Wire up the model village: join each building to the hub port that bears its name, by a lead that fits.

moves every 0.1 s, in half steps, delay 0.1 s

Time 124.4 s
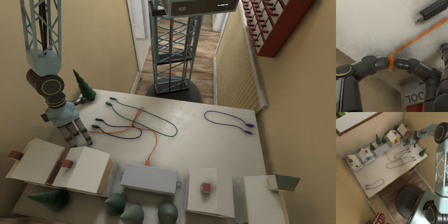C557 R394666326490598481571494430007t500483658i530600673m500513659r470599674e442505394

hold
Rt500498500i500496502
R504510499506500506500i500496503e529504469
R504504499511500500500i500495503
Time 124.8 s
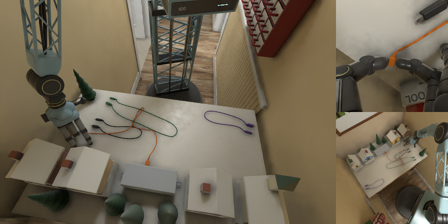C557 R394666326490598481571494430014t500480658i530600674m500517659r470599674e442505394

R503496497518500493500
R501484499523498486500
R499474499526498483500
R497478500517500489500i500506497r500506497
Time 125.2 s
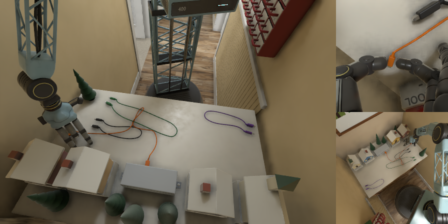C557 R395665325497599490571495430015t500479658i530597676m500517659r470599674e443507392

R501490499i500516491r500515491
Ri500516490r500516490
Ri500516490m500501501r500515489
R500502500500498500500t500499500i500514489m500503501r500512491
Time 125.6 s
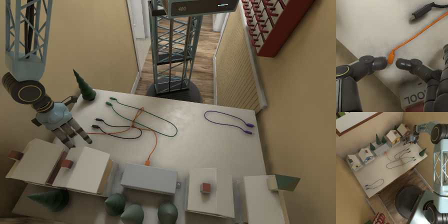C557 R394662325502600497571497430015t500479658i530606671m500517659r470609669e443509390

R497504497497492500500t500498500i500511491r500508493
R494504497496486501500i500507494r500505496
R492504497493482501500
R494508497490482501500r500504496
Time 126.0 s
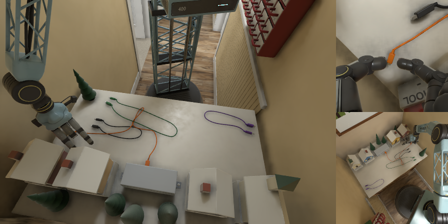C557 R394662325502600496575496434019t500478658i530623658m500520660r470622660e442510391

R497516500486490500500r500502498
R499522501484498498500
R499522501489500497500r500503497
R499518501493500499500
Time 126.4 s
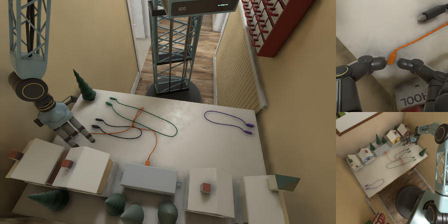C557 R393665325502599488580491441019t500477658i530625657m500520660r470623659e437511396

R501512499
hold
R500502500
hold
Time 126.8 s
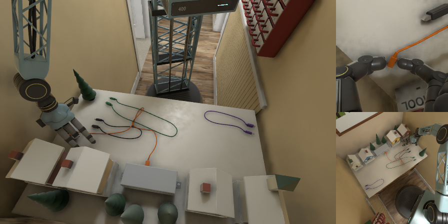C557 R393668324503599485580488441019t500477658i530625657m500520660r470623659e435512398

hold
Rt500501500m500498499r500502498
Rt500505500m500495499
Rm500495500
Rt500501500m500500501
Rt500501500i500498502m500498499r500502498
Ri500493506m500497498r500498502
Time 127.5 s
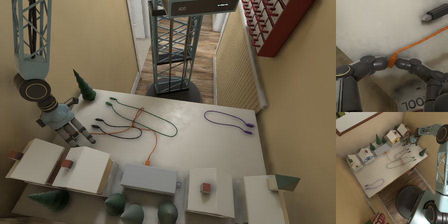C557 R393668324503599485580489441012t500481657i530625657m500516660r470622660e435513398

Ri500493506m500496498r500496503
Rt500501499i500492506r500495504
Rt500502499i500492506
R501500504500502500500i500492506r500499500
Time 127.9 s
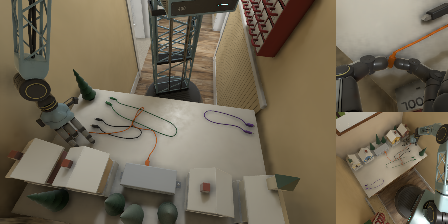C557 R393668324503599485580488441009t500481657i530617663m500514659r470615665e435513398

R503498509500506500500i500492505m500498500
R504498516500510500500i500495503
R503498520500512500500i500497502r500504497
R504500521500512500500t500502500i500498501
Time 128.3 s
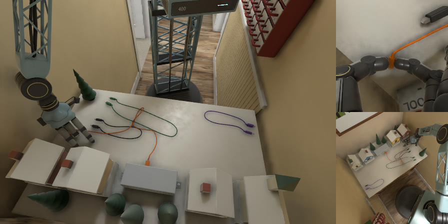C557 R393668326502599485577488438007t500483657i530608670m500513659r470609669e435511398

R504500521500512500500
R504500516500510500500t500501500i500500499r500505496
R501502510500508500500i500502499m500499500r500504497
R500502506i500501500m500499500r500501499
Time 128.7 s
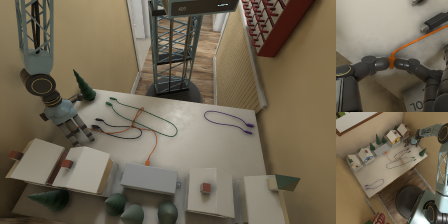C557 R394668330501599484572488432006t500483657i530606671m500513659r470610669e436508399

R500502503t500499500m500501500r500501500
hold
Rt500498500m500501500r500501499
Rt500498500i500499500m500501500
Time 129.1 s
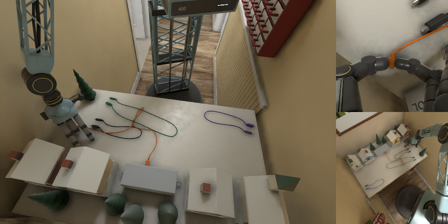C557 R394668331501599484571488430008t500483657i530607670m500514659r470609669e436508399

Rt500496500m500503500
Rm500504500
Ri500504498r500503498
Ri500506496r500504497
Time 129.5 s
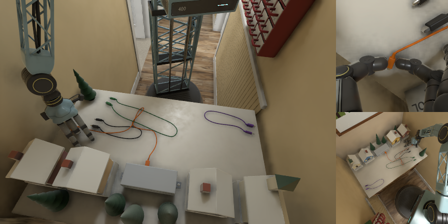C557 R394668331501599484571488430014t500480657i530606671m500517659r470610669e436508399

Ri500505497r500504497
Rt500500501i500507495r500506495
Ri500510493m500501501r500508494
Rt500500501i500509493r500508494
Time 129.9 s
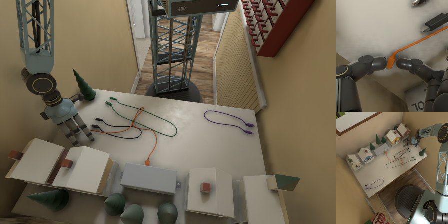C557 R394668331501599484571488430016t500479657i530612667m500518659r470614665e436508399

hold
R500500500500502500500t500499501i500502498
R501498501496510501500
R501498504490520504500
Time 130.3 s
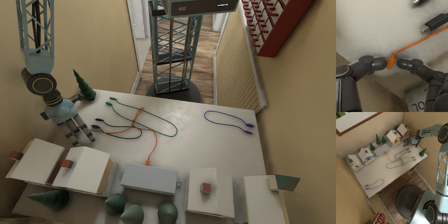C557 R394668331501599484570488430017t500479657i530621660m500519660r470622659e436508399

R504498507490526507500
R506500506491526508500i500504497r500502498
R506500500494520508500t500502499i500502499m500497498r500501499
R504500501497514506500t500504498i500494505m500494497r500498502
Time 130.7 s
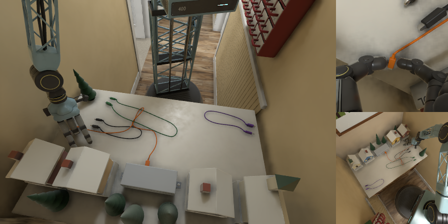C557 R394668331494598479559486420017t500479658i530622659m500519660r470622659e438504398

R503502500t500505498m500492497r500494505
R500500500499502501500t500500501i500503498m500501502r500504496
R500500500r500505496
Rm500505502r500505496
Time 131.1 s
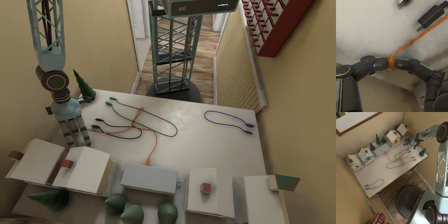C557 R395668332490597478554487417009t500482657i530619662m500514658r470618663e440503396

Rt500498501m500502501r500505496
Rm500501500
hold
Rt500498501
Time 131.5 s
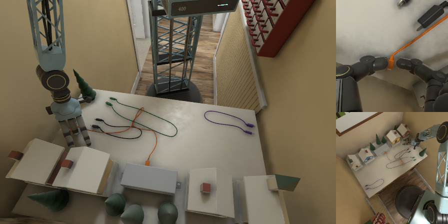C557 R395668332490597478554487417014t500481657i530624657m500518660r470624658e441503397

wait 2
R499504501500504500500t500498501
R499504501500508500500t500500501m500498500
Rt500504501m500495500
Rm500495500
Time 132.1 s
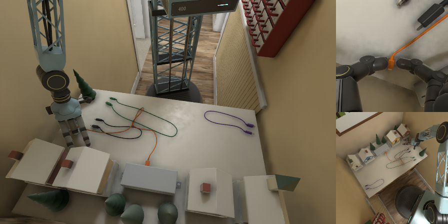C557 R394668332489597478552487415014t500481657i530624657m500518660r470625657e441503396

Rt500504501m500495500
Rt500499500m500498499
Rt500501498i500496504m500493496r500496503
Rt500504497i500493506m500489493r500493506
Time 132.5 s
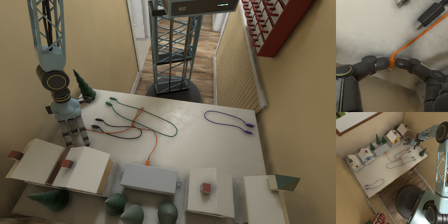C557 R394668332489597478551487415008t500483658i530624657m500515661r470625657e441503396

Rt500505497i500493506m500489494r500493506
Rt500506497i500492506r500492506
Ri500492506r500492506
Ri500492506m500489494r500492506
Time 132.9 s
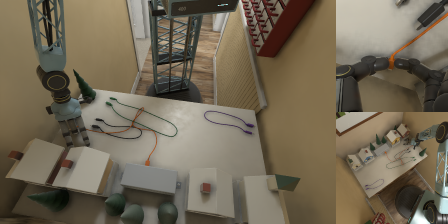C557 R394668332489597478551487415007t500483657i530617663m500514660r470617663e441503395

Rt500506498i500492505r500492505
Ri500492505r500492505
R501498499i500492505r500492505
R501494499i500492504r500492504
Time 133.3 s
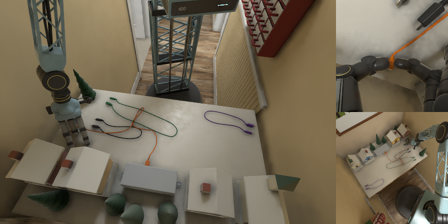C557 R394668332489597478551487415007t500483657i530607670m500514660r470607670e441503395

R501488499t500505498i500494503m500490495r500494503
R500486500t500504498m500492496r500496502
R500484500t500503499i500495502m500495498r500495502
R501484501i500496502m500497498r500497501
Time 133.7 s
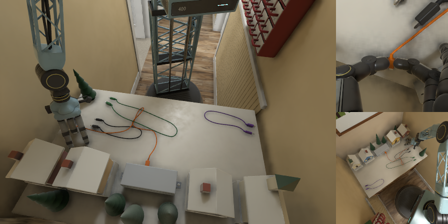C557 R394666332489597478551486415006t500483657i530600674m500512659r470599675e442502396

R501488501t500502498
Ri500500499r500501499
Rt500504498i500501499m500496499
hold
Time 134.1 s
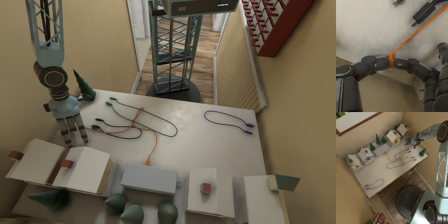C557 R395664332489597478551487415006t500483657i530596676m500512659r470596676e442500396

hold
hold
hold
Rm500494498r500501500
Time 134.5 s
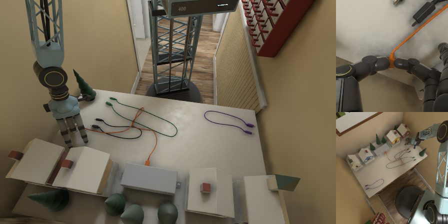C557 R395664332489597478551487415005t500484657i530597675m500513660r470597675e442500396

hold
hold
hold
hold
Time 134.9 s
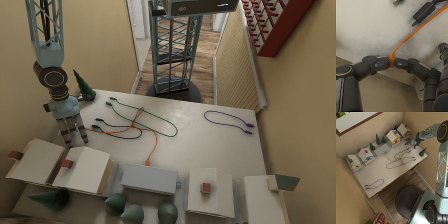C557 R395664332489597478551487415005t500484657i530597675m500512661r470598675e442500396

hold
hold
hold
R499498499500494500500
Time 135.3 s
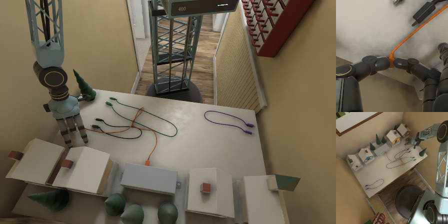C557 R395664332489597478551487415004t500484657i530597675m500512661r470598675e442500396

R497498494500488500500
R497498491500482500500
R500500489500478500500m500494496r500499500
R499498490500480500500t500504498i500499501m500493495r500498501
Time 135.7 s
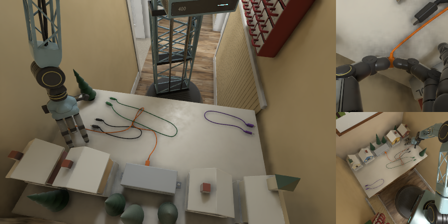C557 R394664330491597477559487420004t500484657i530597675m500512661r470598675e441501398

R496498493499484499500t500505498i500498501m500492495
R497498494499490499500t500506497m500491494
Rm500490494r500499501
Rm500491495r500499501
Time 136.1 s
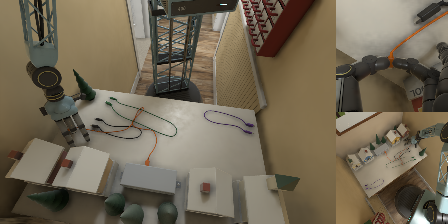C557 R394663329494597476567486427004t500484658i530595676m500511660r470596676e437502401

Rt500504498i500499501m500495497r500498501
Rt500503498i500500501m500496498r500499500
Ri500501500r500501499
R501498499500496500500i500502499r500503499
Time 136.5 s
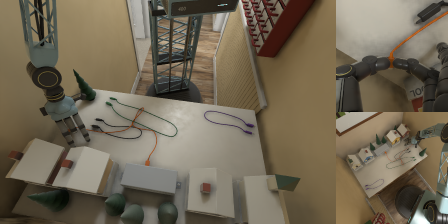C557 R394663329494597476566486427004t500484658i530595676m500511660r470594677e437502401

R502496490501482501500r500503499
R500494477501466501500e489512506
R500492469501454501500
R502494467501450504500t500504498i500499500m500494497r500499500
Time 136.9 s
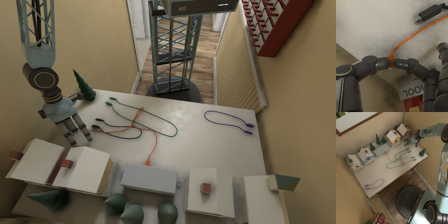C557 R394662326497597476578487439004t500484658i530597675m500511660r470597675e436503402

R502496462501448507500t500505497m500493496r500498500
R502498453501446507500i500498500m500492496
R505500448501448510500t500506496m500491495r500499500
R506504449500450511500t500507496m500490495
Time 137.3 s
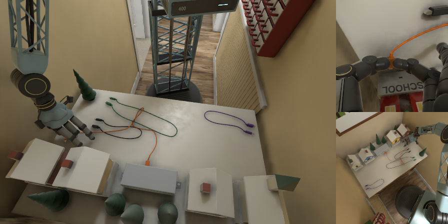C557 R395662317502597477596492472004t500485658i530595676m500511660r470595676e432509403

R508502451498458513500
R506504460498468510500t500508496i500500501m500489495
R505502476499482507500m500489494
R501502493
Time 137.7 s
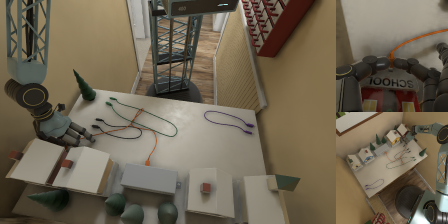C557 R396663308501597477600499500003t500485658i530595676m500512661r470595676e433515399

Rt500506496m500490494r500499501
Rt500504497i500499500m500493496
R500500500499500499500t500503498i500500499m500495497r500500501
R500502497497496494500i500502499r500501499
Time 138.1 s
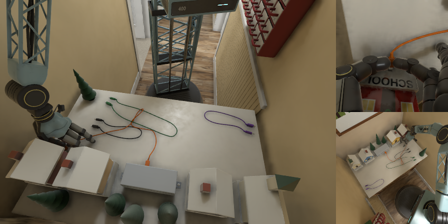C557 R396663308500597477600500501003t500485658i530594677m500512661r470595676e433515399

R497502494496496490500r500502499
R496502493497496491500t500504498m500494497
R497500494
R500502494i500501500
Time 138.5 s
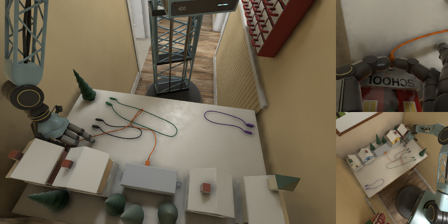C557 R396663306506597476600495504003t500485658i530597675m500512661r470597675e429519401

Rr500501500
hold
R501500499
hold
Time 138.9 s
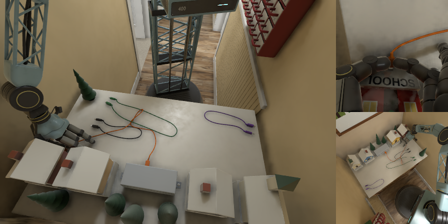C557 R395664306506597475600495504003t500485658i530598675m500512661r470598675e429520401

hold
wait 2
R499498501
R499496501
hold
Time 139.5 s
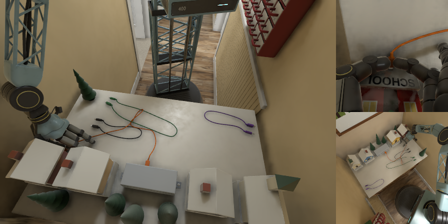C557 R395664306506597475600495504003t500485658i530598675m500512661r470598675e429520401

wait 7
R501500501
hold
hold
R500500497
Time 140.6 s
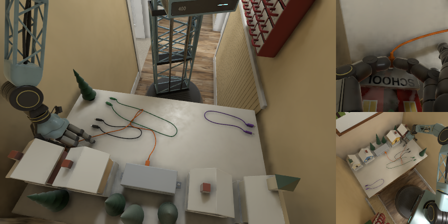C557 R396663306506597475600495504003t500485658i530598675m500512661r470598675e429520401

hold
R500500497
R499500499
R500500497
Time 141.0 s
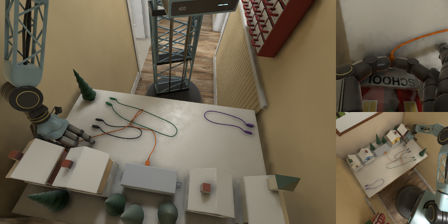C557 R395663305506597475600495504003t500485658i530598675m500512661r470598675e429520401

hold
R501500496
hold
hold
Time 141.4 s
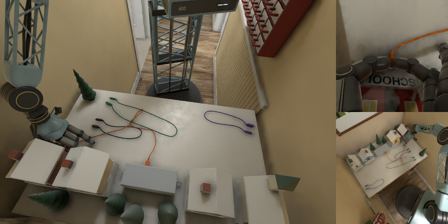C557 R396664305506597475600495504003t500485658i530598675m500512661r470598675e429521401

Rt500503498i500499500r500499500
Rt500504497m500493496
Rt500505497i500498500m500492495r500498500
Rm500491495
Rt500506496m500489494
R500498500t500507496m500488493r500499501
Ri500500501
R500496500t500506496i500499501m500490494
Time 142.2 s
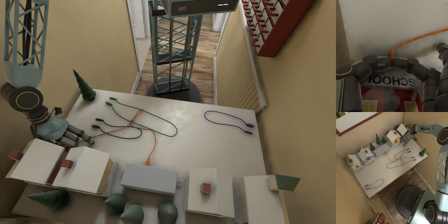C557 R396664305506597475600495504003t500485658i530595676m500512661r470595676e429521401

Rt500504497m500493496
Rt500504498i500499500m500494497
R499498499m500493496
Rt500503498i500501499m500494497r500501499
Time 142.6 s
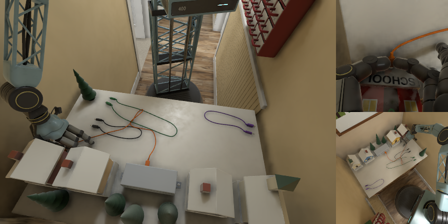C557 R396663305506597475600495504003t500485658i530594676m500512661r470594677e430520401

Rt500504498i500502499
Ri500501500m500493496
Rt500505497m500491495
Rt500506496m500490494
Rt500508496m500488493
R501498499503500500500t500509495m500485491
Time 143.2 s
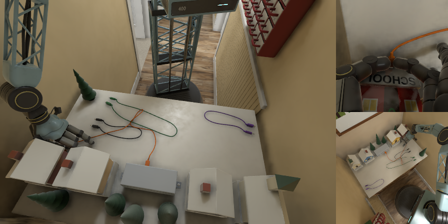C557 R395663305506597475600495504003t500485658i530596676m500512661r470595676e429520401

R501498499504500499500t500510494m500484490
R501498499506500500500i500499500r500499501
R500498500506500500500
hold
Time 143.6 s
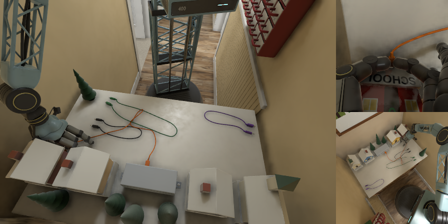C557 R395663305506597478600495504003t500485658i530595676m500512661r470595676e430521400

R500498500t500507496m500488493
Rt500505497i500499500m500492496r500499500
hold
hold
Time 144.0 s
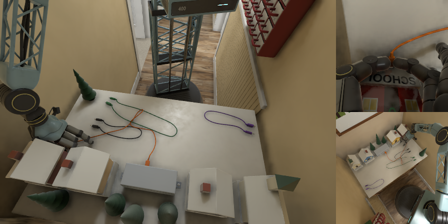C557 R395663305506598480600494504003t500485658i530594676m500512661r470594677e431521399

R501498499i500501500
R503498497
R501498496
R501498496t500506497m500490495r500501500
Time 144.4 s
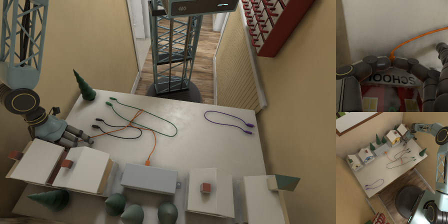C557 R395663305506598479600495504003t500485658i530594676m500512661r470594676e431521399

R501500496t500507496m500488493
R501500496m500487492
Rt500509495m500485491
Rm500484490
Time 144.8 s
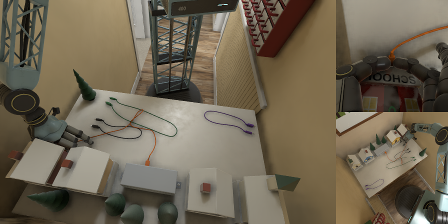C557 R395662304506598479600495504003t500485658i530594676m500512661r470595676e431521398

Rt500510494m500483490
hold
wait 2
R500502506501502499500
R498506516
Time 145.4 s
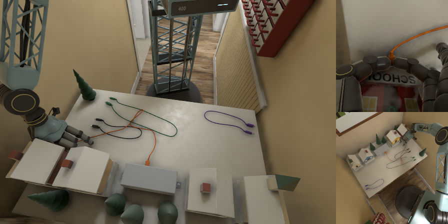C557 R396662304506598479600495504003t500485658i530594676m500512661r470595676e431521398

R501508527506506497500t500509495m500486491
R504506533509510494500t500506496i500499500m500490494r500499500
R505506531510512493500t500505497m500492495
R504510533513512493500
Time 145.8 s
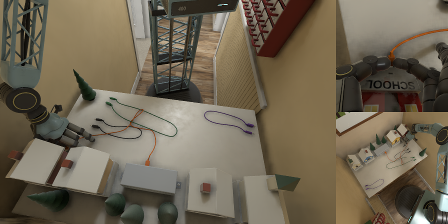C557 R396664309508598483600492498003t500485658i530594676m500512661r470594677e431520399

R504514527511512494500i500501500r500501500
R504512518507510496500
R503510511
R501506507t500504498m500494497
